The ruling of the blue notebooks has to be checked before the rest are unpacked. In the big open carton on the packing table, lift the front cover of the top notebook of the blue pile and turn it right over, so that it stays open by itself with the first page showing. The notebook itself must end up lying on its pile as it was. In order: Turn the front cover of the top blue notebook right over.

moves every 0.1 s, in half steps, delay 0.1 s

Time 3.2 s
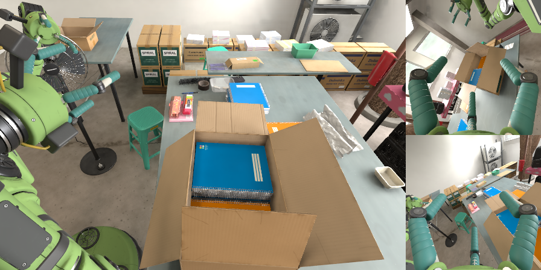C545 R456548335534511594592475470102e461606268 L396570411563512423426541446102e326623448

hold
R511502509
R527502521500500503500
R551506539502498507500
R572510555505498510500
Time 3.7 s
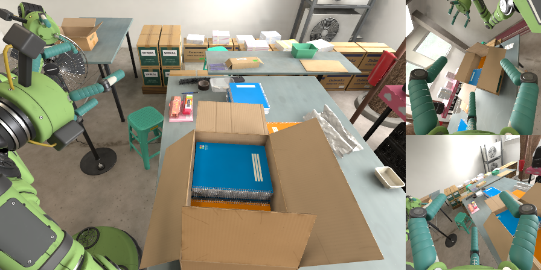C545 R458548337533511594592476470102e461606268 L396570411563512423426541446102e326623448

R588518566505498512500
R600522574507496517500
R604528575509494524500
R606534576512492529500
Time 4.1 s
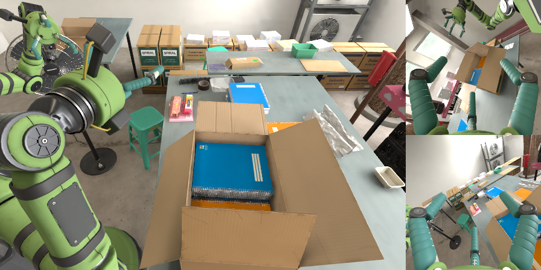C545 R474551348530511595595485472102e461609269 L396570411563512423426541446102e326623448

R603542574512490532500
R601548570512488535500
R598556567508482533500
R596564563503478530500
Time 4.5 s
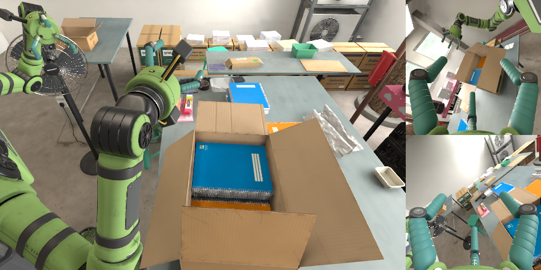C545 R491559361521510597597505478102e462611271 L396570411563512423426541446102e326623448

R592572559491476516500
R587578552476478500500e537472558
R577576543460480481500
R562570535450482469500
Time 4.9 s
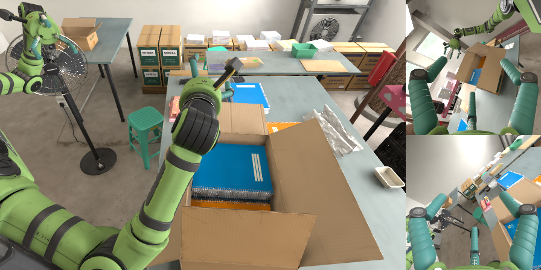C545 R507572372506519598599512491102e466608277 L396570411563512423426541446102e326623448

R551562526443486459500
R541558520442490454500
R536552513439494452500
R533550510439496452500
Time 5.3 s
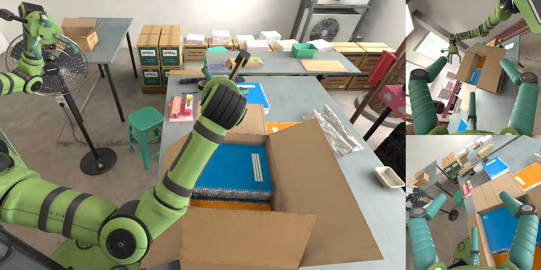C545 R516583377506549587599487500102e472601290 L396570411563512423426541446102e326623448

R533546508439498452500
R533548508441500452500
R532546506441502452500
R532546506441502452500
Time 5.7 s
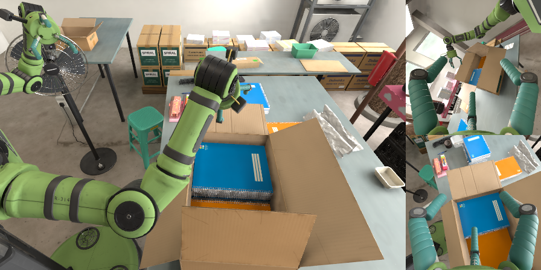C545 R522592378523573564591461512102e475595299 L396570411563512423426541446102e326623448

R530548505439502452500
R533552505440504453500
R536564507442504454500
R539574510445506457500
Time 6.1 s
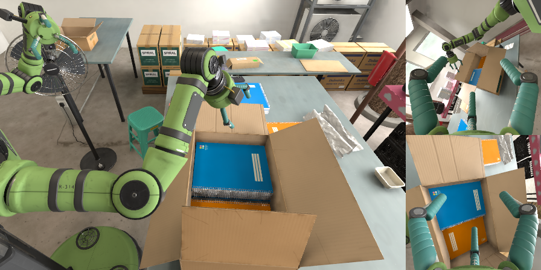C545 R528600379547581535577443528102e475593306 L396570411563512423426541446102e326623448

R543594511455504466500
R545610515473504479500
R548624515
R545628518
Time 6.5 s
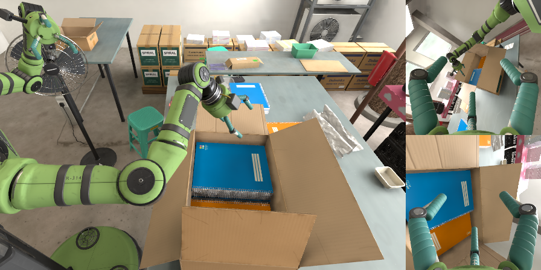C545 R535617381562577514567438542102e475596312 L396570411563512423426541446102e326623448

R541626517
R537620519
R532606518
R527590518
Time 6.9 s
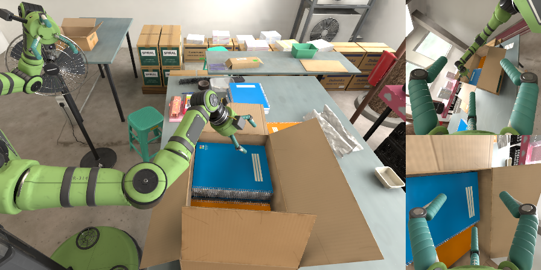C545 R543638384563577513567438542102e474604315 L396570411563512423426541446102e326623448

R518562513
hold
R503510503
hold
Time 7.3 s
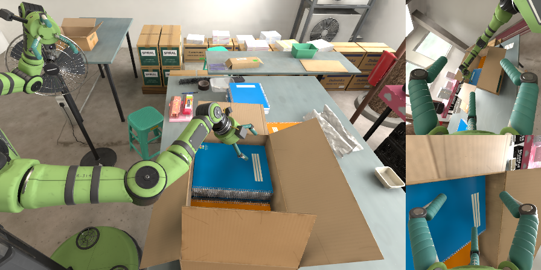C545 R546649387563577514567438541102e472608320 L396570411563512423426541446102e326623448

hold
R500504500
R503524497
R504542495
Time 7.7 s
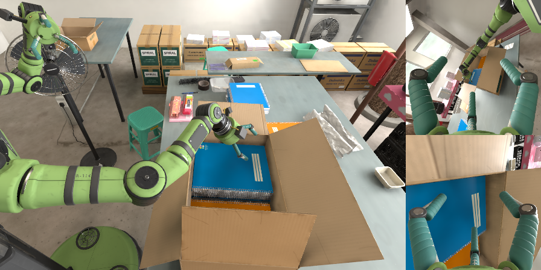C545 R546649387563577514567438541102e472609320 L396570411563512423426541446102e326623448

R504546495
R503530497
R501514493
R500510482
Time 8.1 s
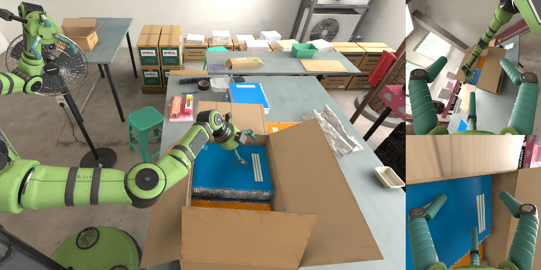C545 R546655386563577515567438541102e472611320 L396570411563512423426541446102e326623448

R499508467
R500508457
R501506466
R501506480
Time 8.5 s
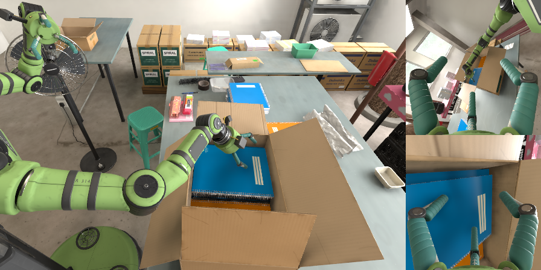C545 R546655382563577515567437540102e472611315 L396570411563512423426541446102e326623448

hold
hold
hold
R502492501
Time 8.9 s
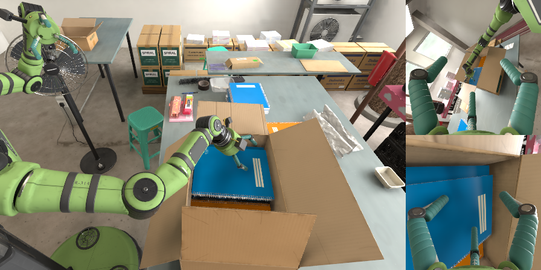C545 R546655380562577515567438541101e472611313 L396570411563512423426541446102e326623448

R503482508
R505478534
R504486556
R503500558
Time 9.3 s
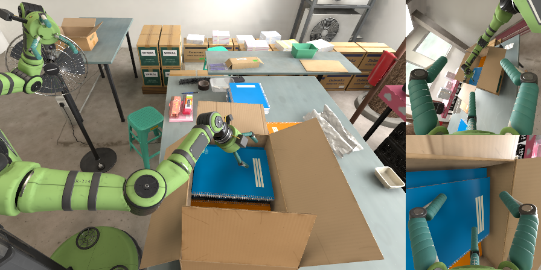C545 R547653383562577514567438541102e472610315 L396570411563512423426541446102e326623448

R500514543
R501522520
R500526503
R501522496
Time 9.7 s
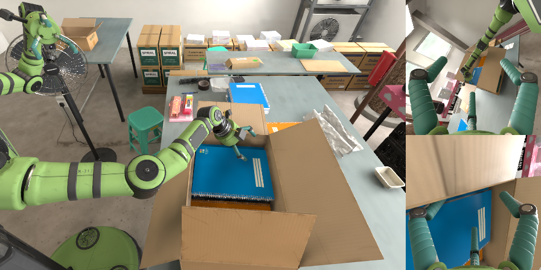C545 R547655390562577514567438541102e471610325 L396570412563512423426541446102e326623448

R500512494
R500502494
R498496490
R499488489494500500500
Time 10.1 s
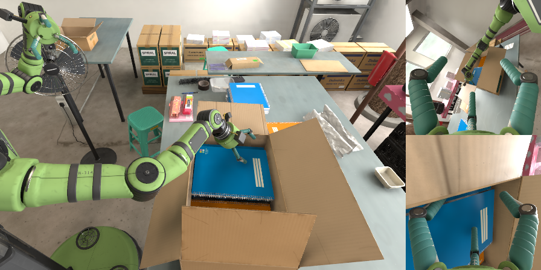C545 R547657389563577514567438541102e471611324 L396570411563512423426541446102e326623448

R501474490487500502500
R501458496477500502500
R500442497472500502500
R498428493467500501500
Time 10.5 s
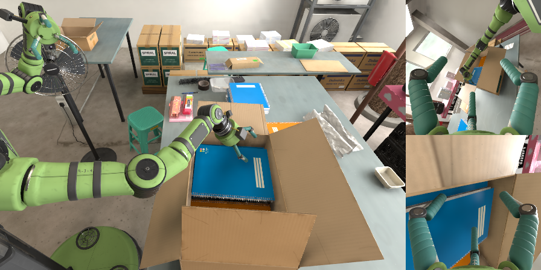C545 R547652388562578508567442546102e471609325 L396570411563512423426541446102e326623448

R498414487465500501500
R498402475460500503500
R499394465460502503500
R497394452466506502500
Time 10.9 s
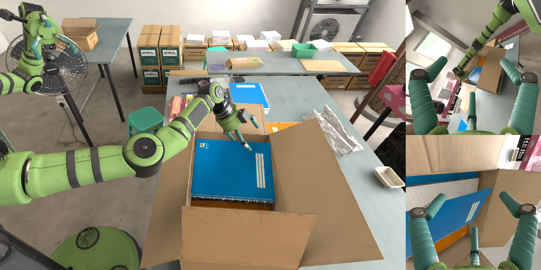C545 R546637385561579491568454558102e471600333 L396570411563512423426541446102e326623448

R495404445476510500500
R496434456486508498500
R498468475
hold
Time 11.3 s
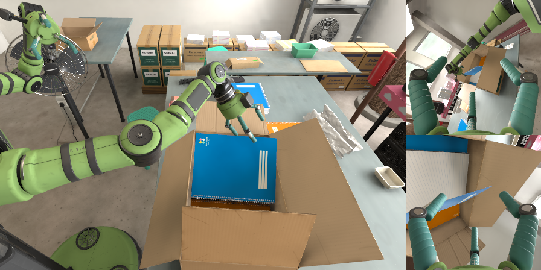C545 R546622377560576477570462561102e471591335 L396570411563512423426541446102e326623448

hold
hold
hold
hold
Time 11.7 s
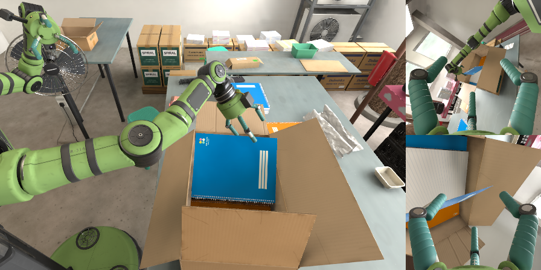C545 R546622377561576477570463561102e471591334 L396570411563512423426541446102e326623448

R497476470506508500500
R493452438510514498490e519482432
R485434405515522495500e525480395
R477436390518524492478e521480378
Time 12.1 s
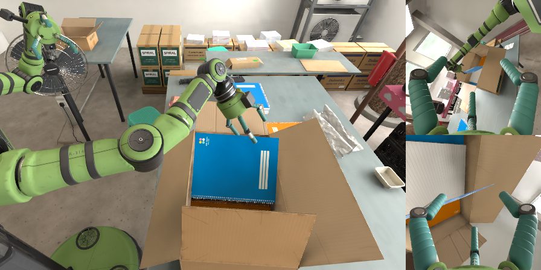C545 R545617371560576476573460556096e472590330 L396570412563512423426541446102e326623448

R469450380519528493500
R466462380519528493481
R468476385519528493500
R468492387518528492500
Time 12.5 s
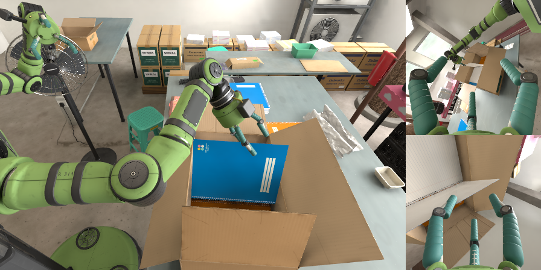C545 R540608351560576476578451539063e475587309 L396570411563512423426541446102e326623448

R472522386517528493500
R476552384514528493525
R491564391508528494500
R509560404502528491500
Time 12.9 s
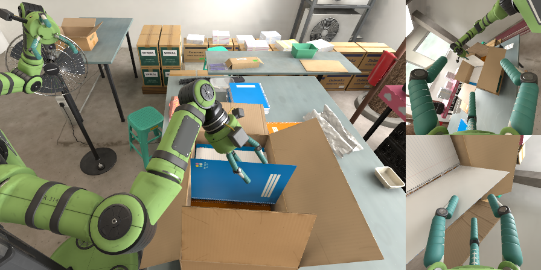C545 R535613331560575474580444520068e473590289 L396570411563512423426541446102e326623448

R516554418499526492500
R512556425498524490500
R506560436497520492500
R502562446495518490500
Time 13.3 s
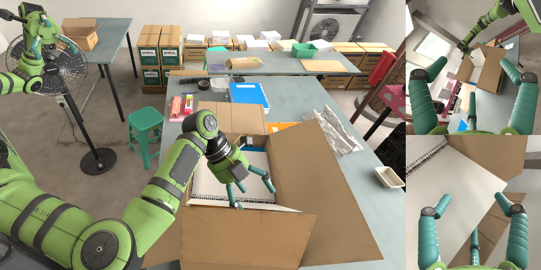C545 R537623317559572464579439508088e469592278 L396570411563512423426541446102e326623448

R503560463497516492500
R504554477498514493500
R504542493
R503530497
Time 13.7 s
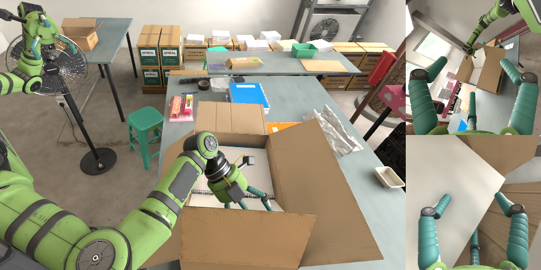C545 R538633310559569457576436502088e467594275 L396570411563512423426541446102e326623448

R500518500
R500516497
hold
hold
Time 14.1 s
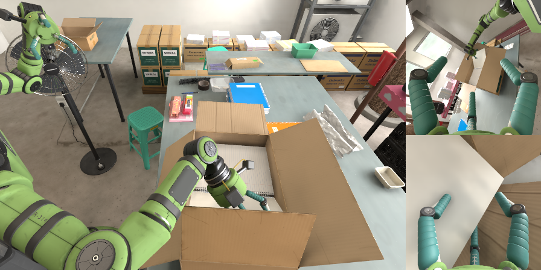C545 R538635309559569458576435501089e467595274 L396570411563512423426541446102e326623448

R502506504
hold
hold
R499500502
R496492502
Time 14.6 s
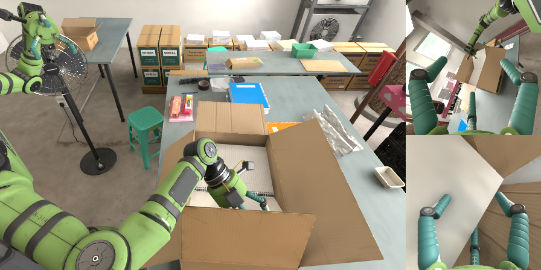C545 R538636309559569458576435501089e467595274 L396570411563512423426541446102e326623448

R491472511
R485448524500500500514
R472424544509496502500
R462412562518490507500
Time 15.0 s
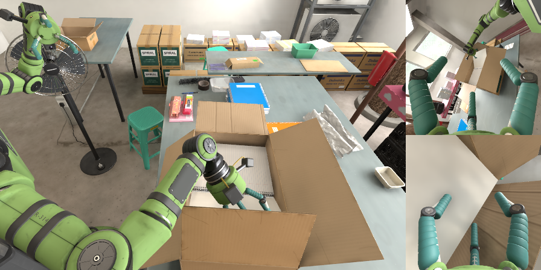C545 R537632311559569458576435501088e467594275 L396570411563512423426541446102e326623448

R451408577528484511500
R444410586534478513500
R437418588537476516500
R434426585538476517500
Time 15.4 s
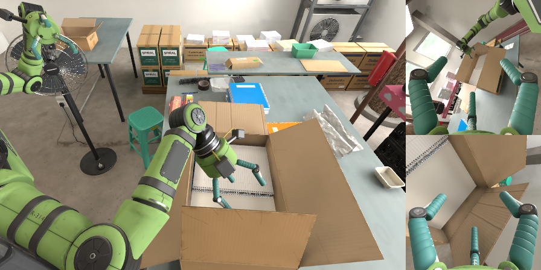C545 R529617323558577473579439499102e468591277 L396570411563512423426541446102e326623448

R437440575537478516500
R443452562535480515500
R456468544529484512500
R469480529522488508500
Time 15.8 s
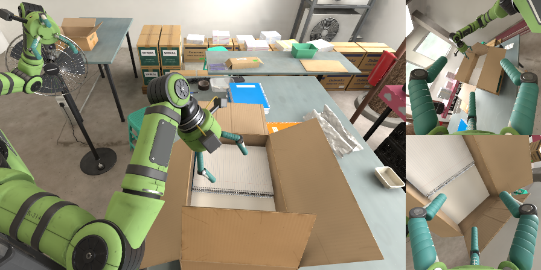C545 R518605336553585498585447498102e469589278 L396570411563512423426541446102e326623448

R485492514512492505500
R495498506506496502500
hold
hold
